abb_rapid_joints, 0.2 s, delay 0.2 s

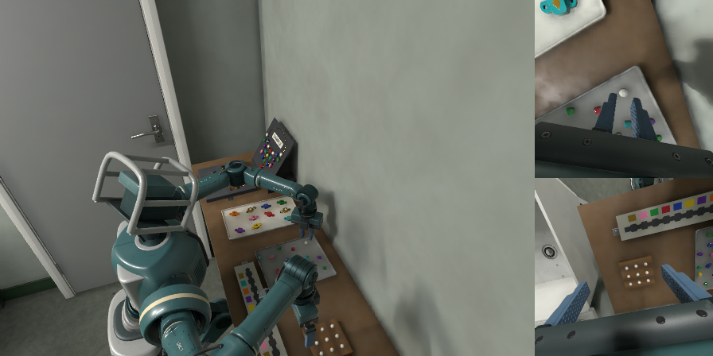R joints -10 123 30 112 -53 92 -145, 353 -326 237, 0 0 -100, 0 100 0, 110. L joints 91 20 -89 71 -89 91 100, 551 94 51, 0 -1 -100, 75 -66 1, 23. Torso joints 254. Base. Camera 157 -792 1124, 21 75 -63, 95 -31 -5
T_ROB_R: MoveAbsJ [-9.8,123.3,29.6,112.2,-53.2,92.0,-145.4], vmax, fine, tool0;
T_ROB_R: g_MoveTo 110.0;
T_ROB_L: MoveAbsJ [90.7,20.1,-89.4,71.4,-89.5,90.7,100.3], vmax, fine, tool0;
T_ROB_L: g_MoveTo 22.9;
Set_torso [254.4];
Set_base [0.0,0.0,0.0];

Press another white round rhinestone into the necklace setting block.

T_ROB_L: MoveAbsJ [88.8,20.2,-90.2,71.7,-90.8,88.6,107.2], vmax, fine, tool0;
Set_base [-0.1,0.2,0.0];
